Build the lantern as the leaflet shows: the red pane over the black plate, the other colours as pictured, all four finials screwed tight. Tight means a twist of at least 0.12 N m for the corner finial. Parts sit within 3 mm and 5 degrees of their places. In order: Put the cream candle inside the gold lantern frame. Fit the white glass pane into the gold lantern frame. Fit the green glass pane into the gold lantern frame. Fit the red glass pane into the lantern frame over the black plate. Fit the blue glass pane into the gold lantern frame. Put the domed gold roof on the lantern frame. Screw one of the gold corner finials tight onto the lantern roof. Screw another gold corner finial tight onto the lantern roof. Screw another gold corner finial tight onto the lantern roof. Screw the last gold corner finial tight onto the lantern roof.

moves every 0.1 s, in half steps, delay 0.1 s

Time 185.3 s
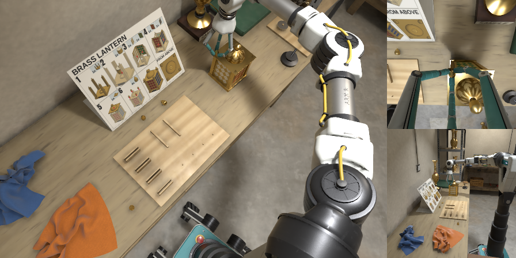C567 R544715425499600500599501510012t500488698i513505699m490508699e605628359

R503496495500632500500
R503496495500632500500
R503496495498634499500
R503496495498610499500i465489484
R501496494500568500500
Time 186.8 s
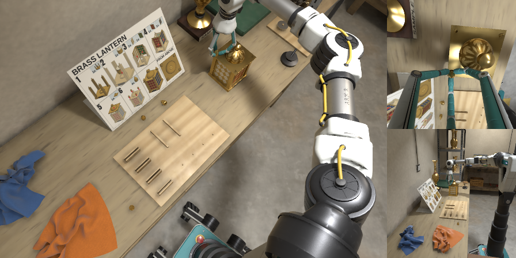C567 R544715425499600500525500403012t500488698i510506699m487505699e605629359

R499496493500552500500i467489484m533481483
R499496493500546500500
R499496493500544500500
R499496493500544500500
R499496493500544500500
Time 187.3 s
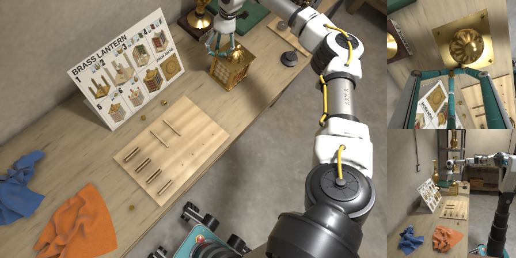C567 R544715425499600500487500401012t500488698i511506699m488506699e605629359

R499496493500544500500
R499496493500544500500
R499496493498544499500t500522491i465492484m531477483
R499496493498542499500
R499496493500534500500
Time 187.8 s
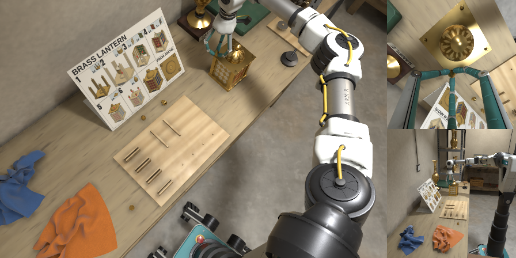C567 R544715425500600500456500410012t500488698i512504699m490508699e605629359

R499496493500526500500i464494484m530475483
R499496493500518500500
R499496493500516500500i463496484m529473482
R499496493500514500500
R499496493500514500500
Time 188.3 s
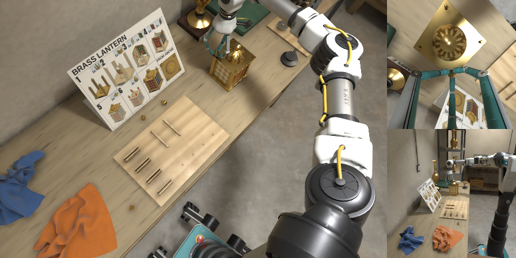C567 R544715425500600500441500419012t500488698i512503699m490509699e605629359

R499496493500514500500i463497484m529472482
R499496493500514500500
R500496496500498500500
Rt500521492i463499484m528471482
hold
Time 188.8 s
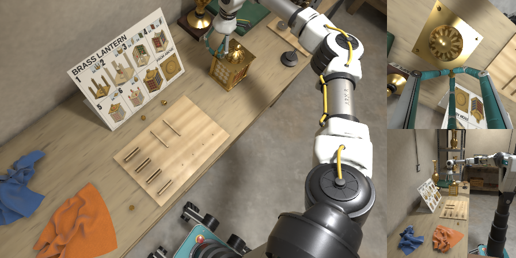C567 R544715425499600500436500423012t500489698i512504698m489509699e605629359

hold
R500496496
R500496496500498500500
R500496496500488500500i463500485m528470482
R500496496500480500500t500515495i473498490m522482489
